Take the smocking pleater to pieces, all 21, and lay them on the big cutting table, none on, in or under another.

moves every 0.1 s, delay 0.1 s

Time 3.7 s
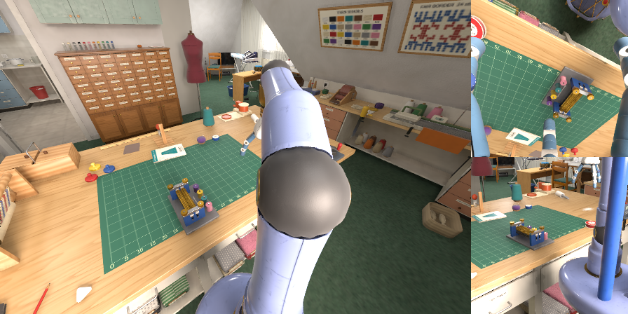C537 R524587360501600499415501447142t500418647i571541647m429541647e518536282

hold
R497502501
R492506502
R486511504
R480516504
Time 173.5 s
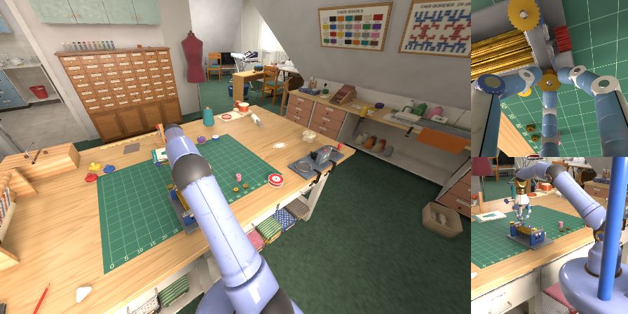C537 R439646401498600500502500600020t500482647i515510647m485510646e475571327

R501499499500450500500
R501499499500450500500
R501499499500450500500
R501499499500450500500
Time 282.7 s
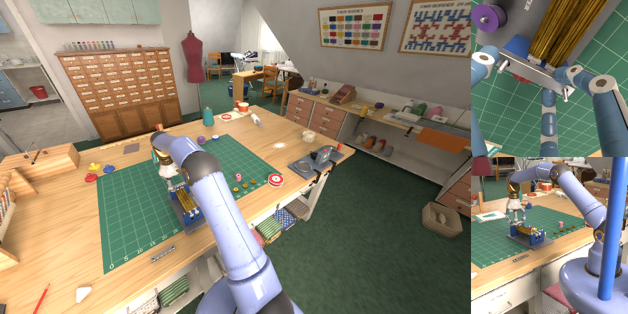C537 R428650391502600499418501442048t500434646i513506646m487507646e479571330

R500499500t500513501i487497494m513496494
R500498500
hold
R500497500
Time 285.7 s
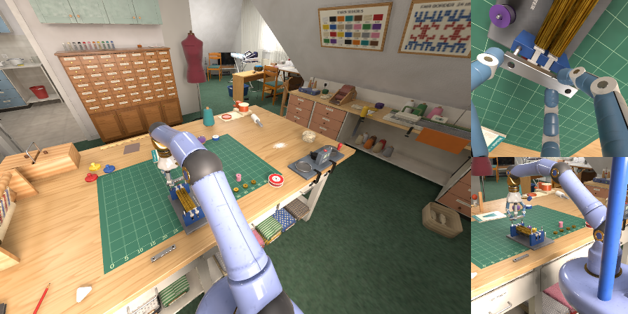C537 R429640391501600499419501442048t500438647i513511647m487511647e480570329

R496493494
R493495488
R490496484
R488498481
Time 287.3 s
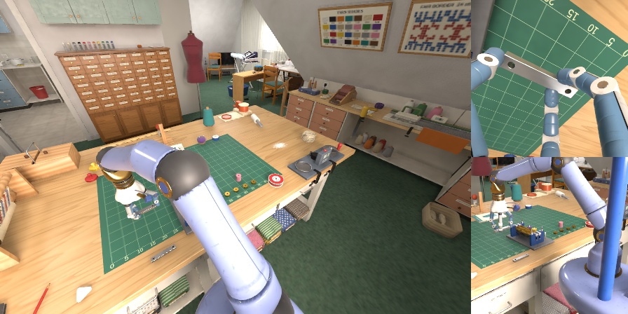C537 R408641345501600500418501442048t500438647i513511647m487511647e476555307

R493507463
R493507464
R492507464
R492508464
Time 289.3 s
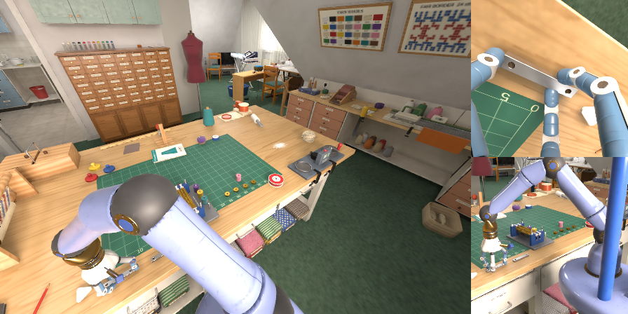C537 R399669303501600499419501442048t500439647i513511647m487511647e464557294

hold
Rt500503500i493498497m507498497
R500499501t500499500i499500500m501500500
Ri501500500m499500500
Rt500498500i501501500m499501500
Rt500498500i501501499m499501499
Rt500497500i502502500m498502500
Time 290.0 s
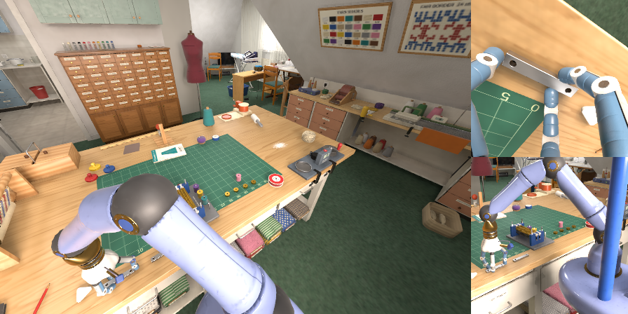C537 R399669303501600499419501442051t500437647i515512647m485512647e464558294

Rt500493499i511505499m488506499
Rt500490500i520510500m479510500
Rt500486500i528514500m471514500
Rt500488500i532516500m469516500
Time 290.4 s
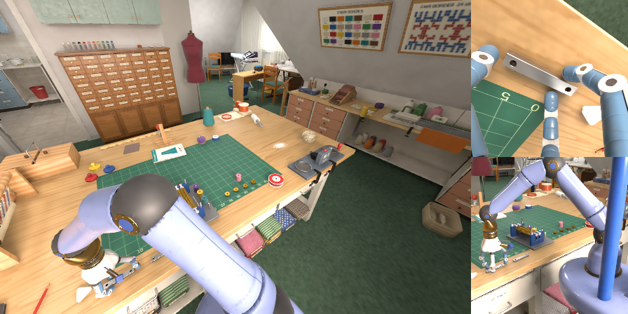C537 R399668303501600499419501442076t500428647i527518647m472518647e464557294

Rt500492500i528515500m473515500
Ri524513499m478512499
Rm486508499
Rm492504499
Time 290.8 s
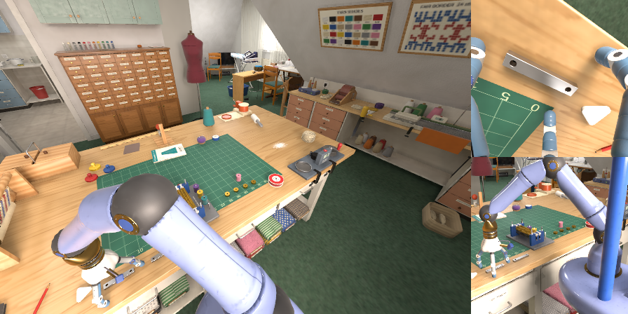C537 R399668303501600499419501442131t500418647i560535648m440535647e464557294

hold
hold
hold
hold
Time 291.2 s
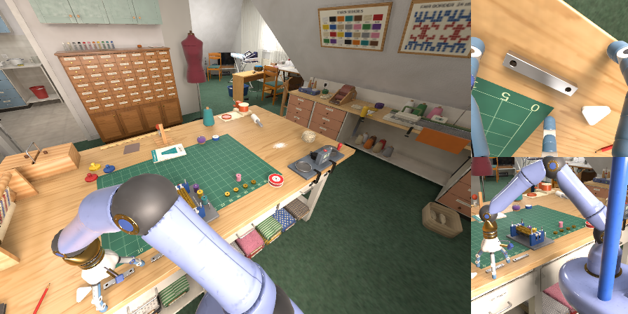C537 R399668303501600499419501442139t500418647i565538647m435538647e464557294

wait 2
R500497500
R500491500e500491500
R500482500t500501500e500482500
R500476500t500503500e500477500
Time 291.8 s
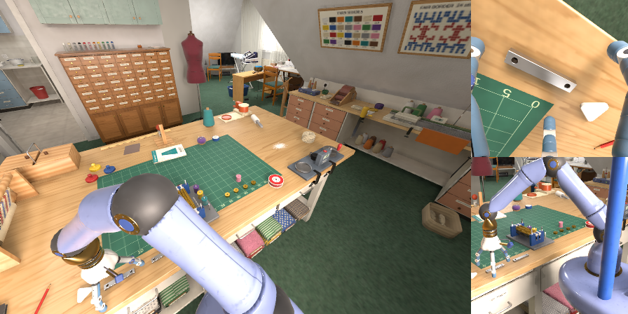C537 R399668303501600499419501442138t500418647i565538647m435538647e465557294

R500475500t500504500e501477499
R500476500t500504500e501478499
R500480500t500504500e500479500
R501488500e498485501
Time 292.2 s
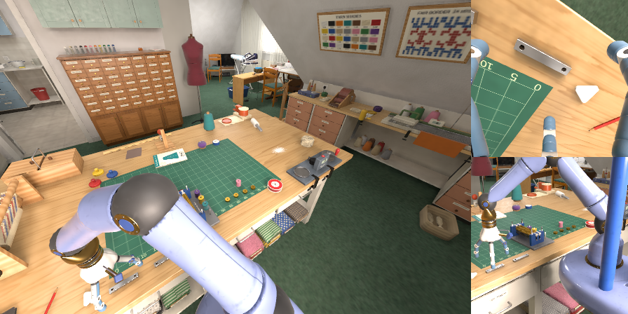C537 R399667303501600499419501442135t500423647i565538647m435538647e465557294

Re498493501
R500500500
hold
hold
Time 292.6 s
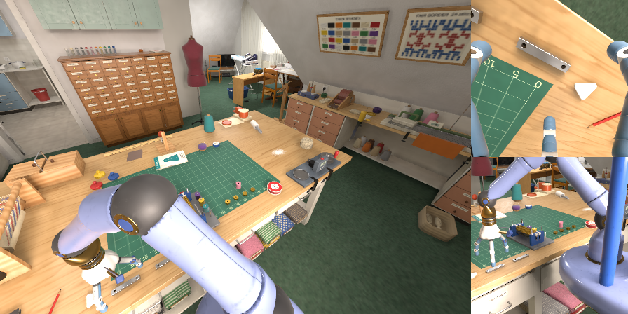C537 R399669303501600499419501442134t500425647i565538647m435538647e464558294

hold
R503497502500498500500t500505500i496497500m505497500
R506494505500496500500t500510500i491494500m510494500
R510491509500495500500t500511500i490494500m510494500
R513489511500493500500t500509500i490495500m510494500
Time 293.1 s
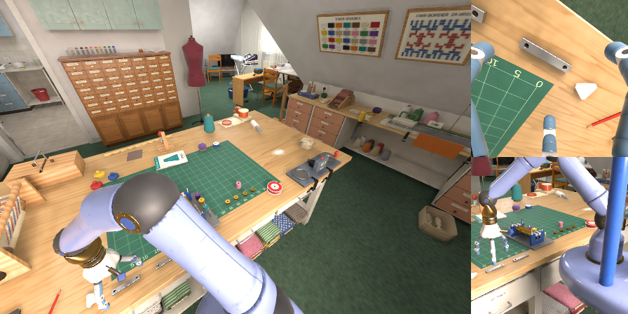C537 R401667304501600500421501439120t500431647i559534647m441534647e467556295

R517487514500491500500t500506500i490495500m510494500
R521484518500489500500t500504500i490494500m511494500
R524482520500488500500t500505500i490494500m510494500
R525482522500487499500t500507500i490494500m510494500
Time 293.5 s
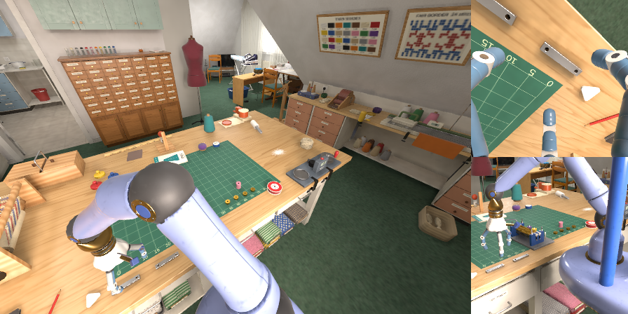C537 R407662310501600500429500430100t500439647i549529647m452528647e473552296

R526484522500486499500t500508500i491495500m504497500
R527487523501485500500t500509500i496497500m504498500
R527492523501484500500t500509500i496498500m504498500
R526495523502483500500t500509500i498499500
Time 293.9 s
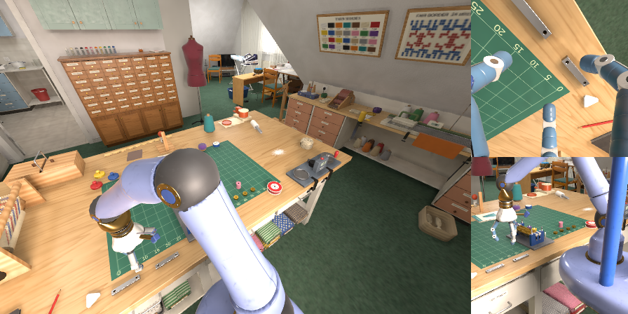C537 R420655320500600501448501415079t500449647i539523647m460523647e485546298

R526497523502483500500t500501499i495497499m504498499
R528498523503483499500t500504499i491495498m509495498
R528499524503483499500t500501500i499499500m501500500
R528500524503483500500t500506500i497498500m504498500
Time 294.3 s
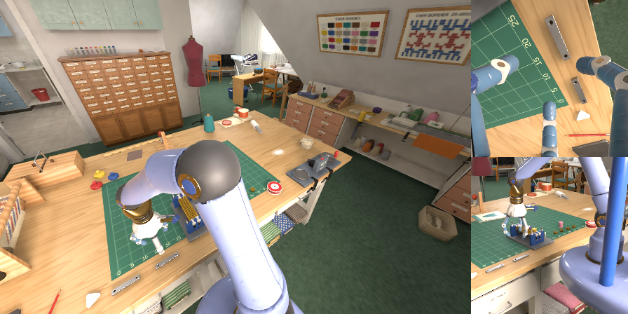C537 R431654329500600504468503405069t500454646i535520646m465521646e491544299

R528500523503483500500t500502500i505503501m496502501
R528499523503483499500t500501500
R527498524503482499500
R527499523503482499500
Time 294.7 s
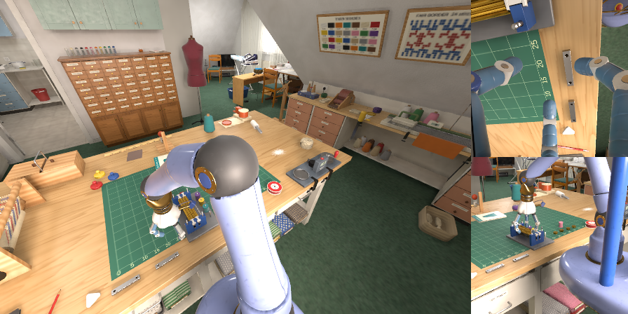C537 R444654341498600508496508400067t500458646i536521647m464521646e499542299

R528499523503483499500
R528499523503484499500
R527501522503484499500
R524505521503485499500
